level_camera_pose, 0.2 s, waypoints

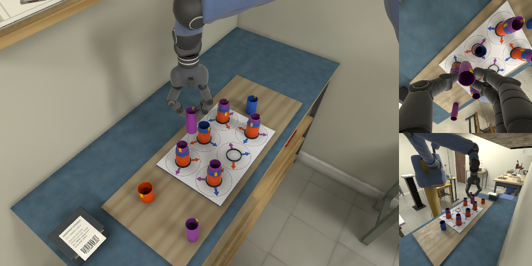R -30 663 667, 1 100 -7, 99 0 16, 29, tips 0 -26 176, 15 26 178, -15 24 178. Camera 887, 0 76 65, 100 0 0
R492666417501600493599500516029t500500500i500500500m500500500

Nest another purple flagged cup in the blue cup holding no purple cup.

R502669430502600492599500516015t500506498i500492498m500497499
